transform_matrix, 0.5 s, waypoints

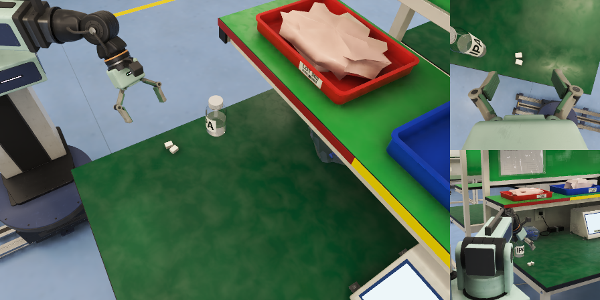R 455 413 129, 55 13 -83, 22 -98 0, 96. Base. Camera 1092 261 788, -51 32 -80, 52 86 1
matrix: 0.808 0.222 0.546 0.455 0.182 -0.975 0.127 0.413 0.560 -0.004 -0.828 0.129; gripper: 0.096
base: 0.000 0.000 0.000

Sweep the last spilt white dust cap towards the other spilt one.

matrix: 0.808 0.221 0.546 0.447 0.181 -0.975 0.126 0.409 0.560 -0.003 -0.828 0.135
